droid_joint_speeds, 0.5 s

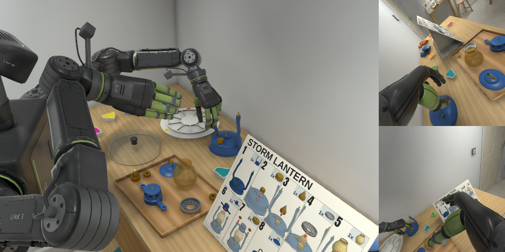R joints 119 34 -61 126 -104 93 -43, 377 -6 452, 34 73 -60, 91 -41 2, 96, tips 15 -12 123, 21 106 124, 4 106 125, -13 107 122, -28 104 102. L joints 95 63 -91 73 121 -71 -55, 531 360 151, 0 0 -100, -47 88 0, 35, tips 15 -22 124, 24 -72 125, 6 -72 125, -10 -40 66, -22 -39 59. Torso joints 356. Base. Camera 414 -817 870, 5 85 -53, 100 -7 -2

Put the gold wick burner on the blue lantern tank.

[-0.01, 0.00, 0.00, 0.01, -0.01, 0.00, 0.01, 0.00, 0.000, 0.000, 0.000, 0.000, 0.000, 0.000, 0.000, 0.000, 0.000, 0.000, 0.000, 0.000, 0.000, 0.000, 0.000, -0.09, 0.21, 0.01, 0.51, 0.12, -0.15, -0.42, 0.63, 0.000, 0.000, 0.000, 0.000, 0.000, 0.000, 0.000, 0.000, 0.000, 0.000, 0.000, 0.000, 0.000, 0.000, 0.000, 0.003, 0.000, 0.000, 0.000]
